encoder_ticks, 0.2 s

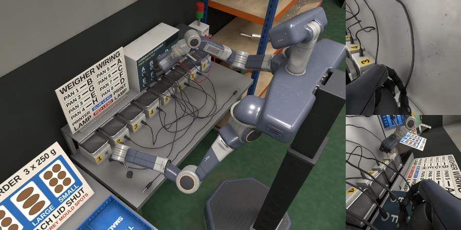R joints 7 68 -46 73 57 -69 -60, 629 52 292, 62 3 -79, -4 100 0, 3, tips 17 34 107, 19 58 108, 6 45 62, -10 43 56, -22 42 51. L joints 60 49 -55 55 69 -65 -139, 596 447 34, 68 29 -68, 3 91 42, 3, tips 18 -35 106, 19 -59 107, 7 -45 62, -10 -43 56, -22 -42 51. Torso joints 589. Base. Camera -145 917 1236, 42 -53 -74, -79 -62 -1
2131,2819,1524,2880,2694,1259,1370,3,17,34,107,19,58,108,6,45,62,-10,43,56,-22,42,51,2727,2604,1418,2675,2830,1314,469,3,18,-35,106,19,-59,107,7,-45,62,-10,-43,56,-22,-42,51,589,0,0,2048

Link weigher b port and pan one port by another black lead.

2136,2829,1513,2869,2706,1275,1366,0,19,42,103,20,50,104,6,45,62,-10,42,56,-22,42,51,2713,2612,1422,2658,2835,1319,467,0,18,-41,104,19,-54,104,7,-44,63,-10,-43,56,-21,-41,51,589,0,0,2048
